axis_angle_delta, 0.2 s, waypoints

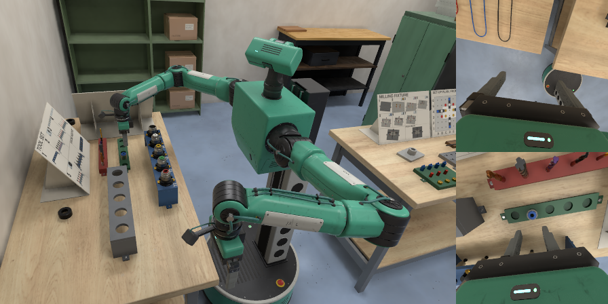R 611 -372 121, -1 0 -100, -1 -100 0, 44. L 437 548 306, 0 0 -100, 0 -100 0, 110. Base. Camera 640 979 960, -33 -76 -56, -94 34 9

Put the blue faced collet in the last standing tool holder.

right position: 1.6 -0.3 -4.7; rotation: -0.96 -0.25 0.10 0.6
left position: 0.0 0.0 0.0
base: 0.0 0.0 0.0
